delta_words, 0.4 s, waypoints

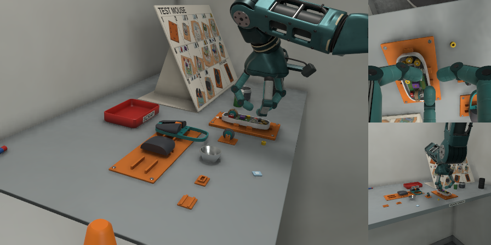R 195 253 718, -1 100 0, -87 -1 -49, 25, tips 0 -21 137, 18 10 136, -18 10 136. Base. Camera 307, 3 38 93, 100 -8 0

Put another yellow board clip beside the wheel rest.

R left 5 down 7 away 46 cw 16 open 1t500500500i500500500m500501500
